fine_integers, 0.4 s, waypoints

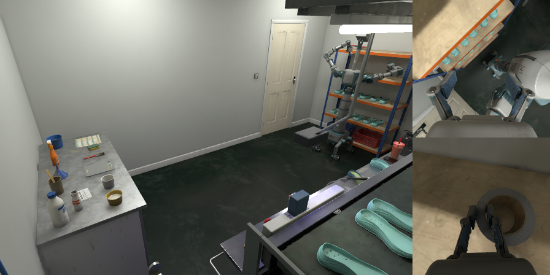R 663 -194 1296, 73 25 -63, 31 -95 -2, 22. L 232 200 1529, 32 -29 -90, -71 -70 -3, 96. Base. Camera -3725 -1815 1972, 49 76 -43, 84 -54 0
66295,-19362,129611,-26810,-4093,-12619,2151,23183,19956,152921,26943,-11415,6332,9599,0,0,0

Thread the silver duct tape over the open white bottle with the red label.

57629,-22251,129861,-26870,-4181,-12494,61,23177,19939,152913,26946,-11408,6342,9600,-7,1,-1
